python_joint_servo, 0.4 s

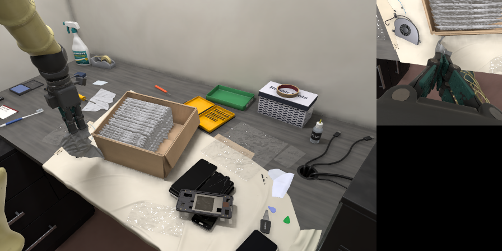R joints 147 -5 3 113 5 -35 55, 683 -168 187, -1 0 -100, -81 -59 0, 2. Torso joints 585. Camera -35 -426 667, 79 -11 -60, -18 -98 -5
arm.servo_j([2.564, -0.084, 0.046, 1.964, 0.080, -0.603, 0.964])
arm.gripper.move(0.002)
torso.move(0.585)

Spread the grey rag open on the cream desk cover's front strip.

arm.servo_j([2.501, -0.039, 0.008, 2.067, 0.063, -0.437, 0.917])
arm.gripper.move(0.000)
